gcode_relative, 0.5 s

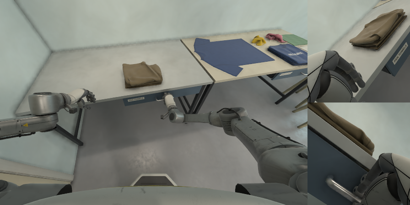R 738 -83 715, 73 16 -67, 65 14 75, 3, tips 15 30 134, 23 47 133, 6 53 133, -11 52 130. L 528 359 909, 17 -4 -99, -96 21 -17, 26, tips 15 -29 134, 25 -72 136, 7 -72 135, -11 -73 132. Base. Head 0 52. Camera 131 2 1427, 62 0 -79, 0 -100 0

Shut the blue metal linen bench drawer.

T1 G91 G1 X-0.1 Y-0.3 Z0.5 A0.0 B0.0 C0.0 S39.8
T1 M100 (thumb) -1.7 -11.8 0.2
T1 M100 (index) 0.8 27.4 1.2
T1 M100 (middle) 0.0 23.3 2.6
T1 M100 (ring) 0.0 22.7 1.1
T2 G91 G1 X0.0 Y0.0 Z0.0 A0.0 B0.0 C0.0 S26.4
